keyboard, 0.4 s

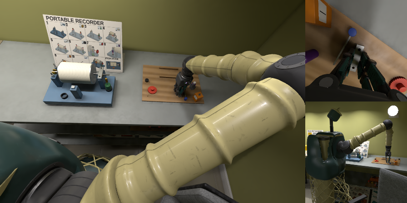R 251 724 512, 0 100 0, -96 0 -28, 19. Base. Camera 752, 10 86 50, 99 -11 0

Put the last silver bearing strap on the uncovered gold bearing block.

> a2 r12 x19
